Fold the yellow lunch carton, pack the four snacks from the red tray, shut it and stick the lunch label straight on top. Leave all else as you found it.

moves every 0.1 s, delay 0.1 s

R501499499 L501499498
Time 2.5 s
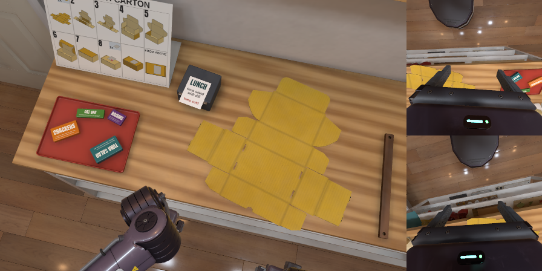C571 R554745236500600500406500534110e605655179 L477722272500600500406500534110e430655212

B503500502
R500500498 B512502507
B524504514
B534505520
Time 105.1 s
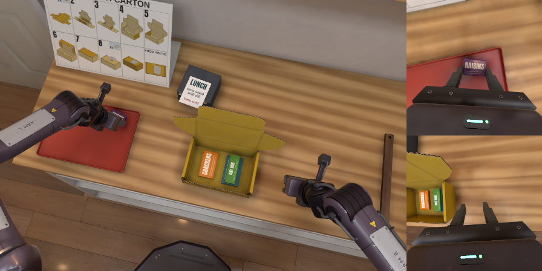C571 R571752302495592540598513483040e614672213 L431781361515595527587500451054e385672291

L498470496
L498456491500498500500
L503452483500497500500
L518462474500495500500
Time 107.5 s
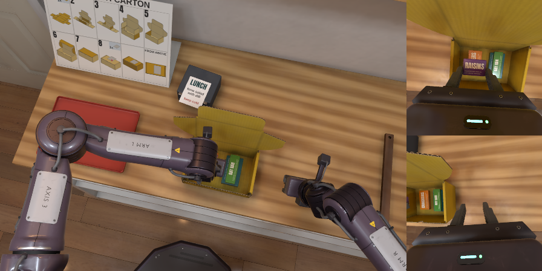C571 R571752302495592540598513483040e614672213 L508758318507595530597500478054e435667306

hold
hold
hold
hold
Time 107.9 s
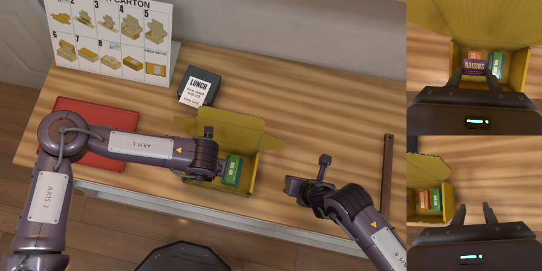C571 R572752302495592540598513483040e614672213 L509758318507595530597500477054e435667306

hold
L500516499
L502534499
L501539499
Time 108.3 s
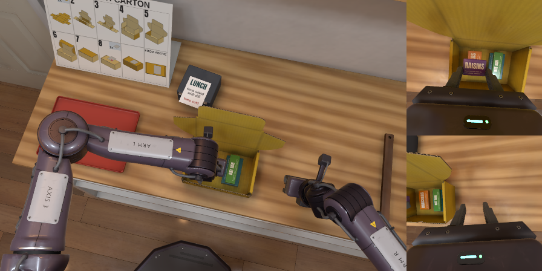C571 R571752302495592540598513483040e614672213 L509763318506595530597500478054e437671306

L500535499
L499526499
L498516498500500499514
L498507498500500499512
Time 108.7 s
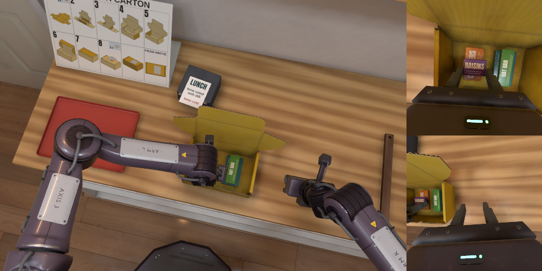C571 R572752302495592540598513483040e614672213 L510776318507595530597500478054e439677305

L498502499500500500500
hold
hold
hold
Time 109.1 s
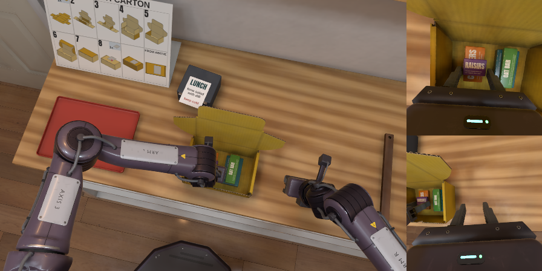C571 R572752302495592540598513483040e614673213 L509778318507595530597500477066e438678305

hold
hold
hold
hold
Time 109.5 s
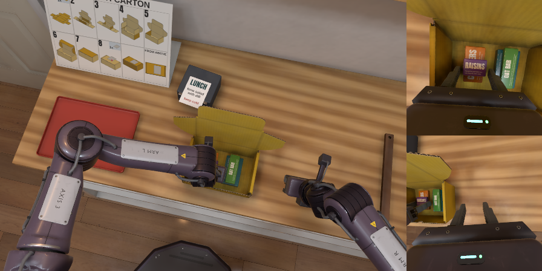C571 R572752302495592540598513483040e614672213 L509778318507595530597500477066e438678305

hold
R492499499499500499495 L498478499
R485499499499501498491 L497456499500501500503
R482499499499501497500 L491449502500504498500
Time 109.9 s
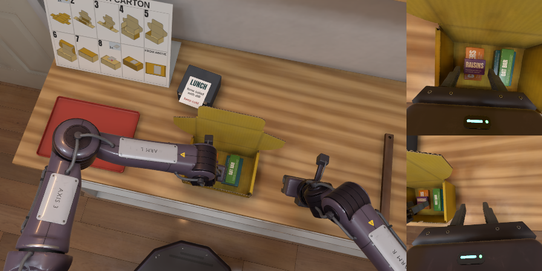C571 R569752302496592539598512482040e614673216 L509769318507595530597500477066e436673306

R482499498499501497486 L483454504500509496500e464472503
R482498499499501498500 L469468507500517492500e437479497
R483498500499501498495 L457481509499523489496
R483498500499501497500 L451487508499526488500
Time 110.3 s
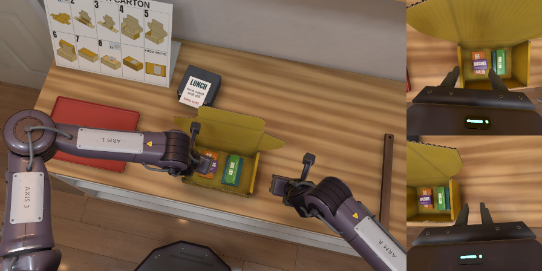C571 R562752302500593537598508481021e612675224 L497754321524594526589490455069e409665303

R483498499499501497496 L452487508499527487491
R485501497499501498500 L456490508500528487500
R486501498499501498495 L462491511502528485500
R486502498499501498500 L472495517504526483500
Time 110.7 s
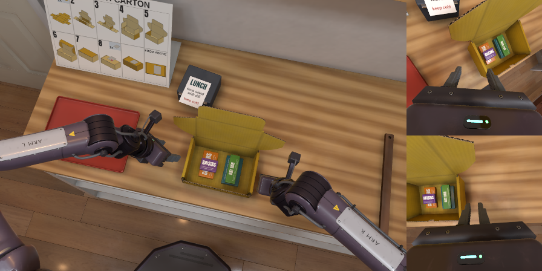C571 R554752302504593536598504479012e610676232 L477749325551585510558474423060e379665286

R485503499499501498497 L481498523506524482500
R485505500499501497500e489499525 L489499528508523480500
R486506500499501497500e488492526 L494499530509523479500
R486506500499501498500e488491524 L497499531510522479500
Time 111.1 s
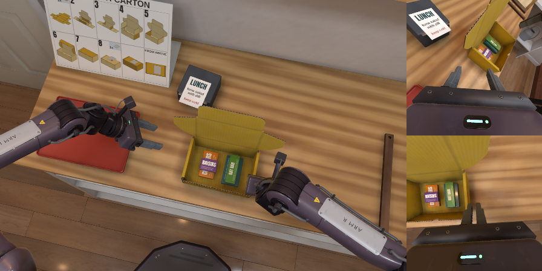C571 R549754302508594535598500478008e606676239 L472749336573569498524472407060e375668282

R487507498499501499492e487492521 L500498533510521479500
R489507498499501499500e488496518 L505498538511518482500
R491506498499500498500e489497517 L510498542512514485500
R495504498 L522498537511510487500
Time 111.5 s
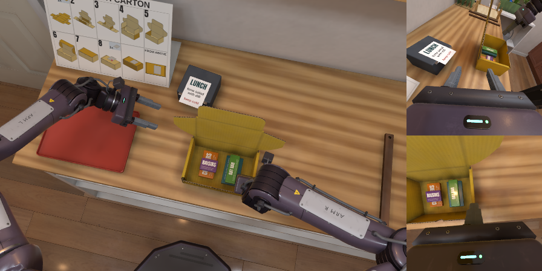C571 R543757302510594533597498476000e601673248 L472749353587547483488486402060e387674292

L534497527510508489500
L544497507507504494500
L549497489
L533497487500499500500
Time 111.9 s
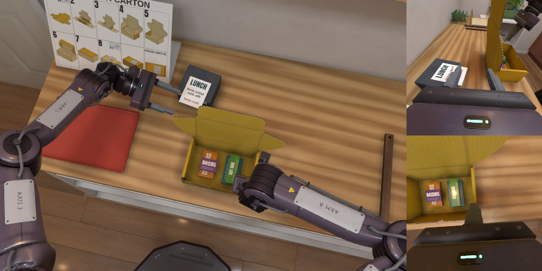C571 R542758302511594533597497477000e600673251 L488749361590538479477500403060e405683300

R499499498 L511498494
hold
L499500499
hold
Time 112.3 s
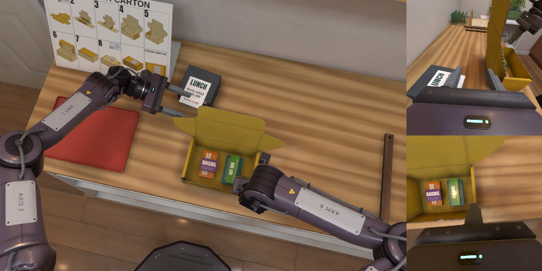C571 R542757302511594533597497477000e600673251 L494748359590538479478500403060e406683300

hold
L501498498
R501499498 L501498497
hold
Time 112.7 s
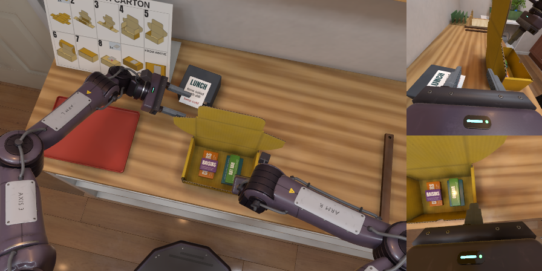C571 R542757302511594533597497477000e600673251 L494748359590538479478500403060e406683300

hold
R500509500500501500500 L498498495
R500517501 L497497491
R499516500 L495497487
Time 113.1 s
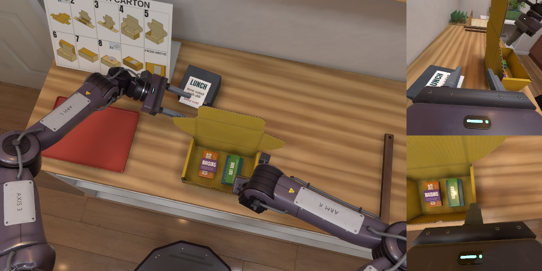C571 R542762302511594532597497476000e599675251 L493748357590538480478500402060e404682300

R499511500 L494496482500501500500
R500507499 L495496478
L499497476
L507499477
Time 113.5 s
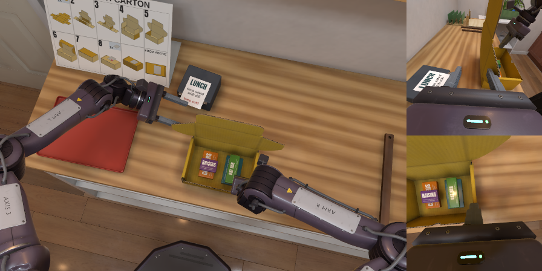C571 R542763302512594533597496476000e599676251 L491746348590538479477500403060e396680297

L515499480
L521498483
L523498486
L525499491
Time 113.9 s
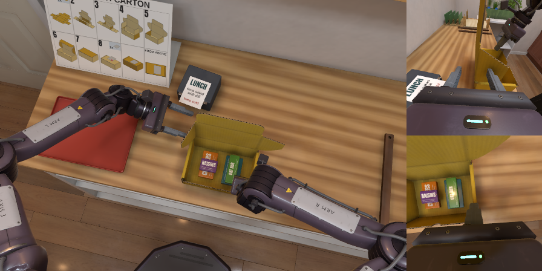C571 R542763302512594533597496476000e599676251 L498746341590538479477500403060e395680296

L525500496500500500488
L523499495497500500500
L520498492494500501470
L518498494494500502500
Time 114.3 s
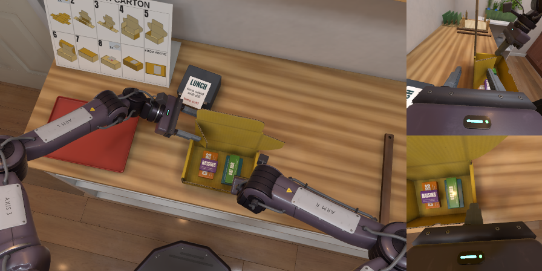C571 R542763302511594533597497476000e599676251 L507746339590537477477495403060e400682298

L516499498495499501500
L510500500
L504500500
hold
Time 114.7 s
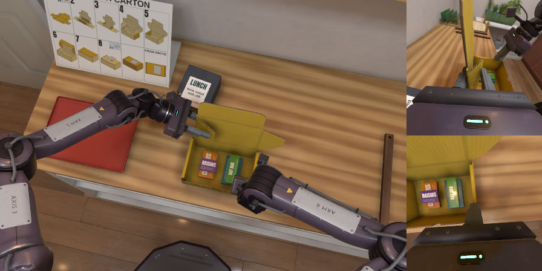C571 R542763302511594533597497476000e599676251 L511746338590537475477491403030e403683299

L500499499500500500470
hold
L500500500
hold
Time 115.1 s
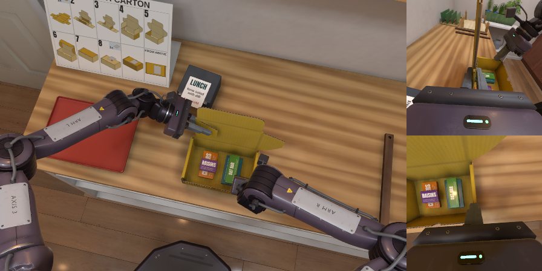C571 R542763302511594533597497476000e599676251 L512746338590537475477491403009e403683299

hold
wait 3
L501501502
hold
hold
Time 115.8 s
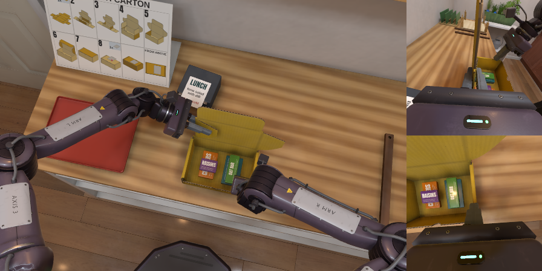C571 R542763302511594533597497476000e599676251 L512746338589537474476490403009e403683299

R499490494499501501500e502492500
R501475490499503504521e506478494
R512474494498510513500e520482471
R525483499496516522540e531494448
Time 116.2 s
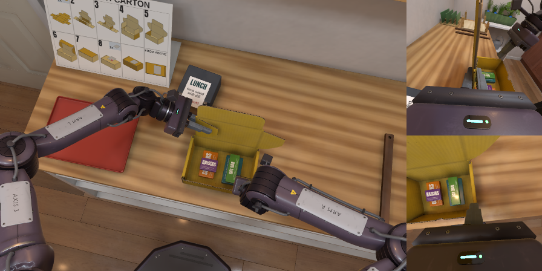C571 R544756301505595530595505469000e603670246 L512746339590537475477490403009e403683299

R534487504496519526500e529498441
R537488507496519527540 L500501499
R533489510495519527527
R528491512493519526518
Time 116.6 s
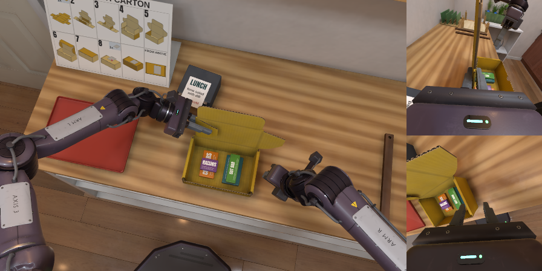C571 R559751303474593526573537442055e613669222 L512746339590537475477491403009e403683299

R523493515490519524500
R520496517488519524500
R517498519486519523500
R516498521485518523500
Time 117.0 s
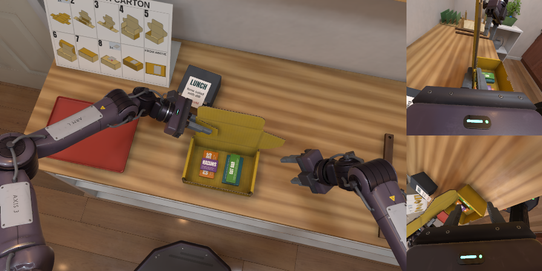C571 R569749311449583522536544418060e613671223 L512746339590537475477490403009e403683299

R515499524485518523500
R515500527484518522500
R512499532483516520500e479503549
R509499538482516517500e471498559
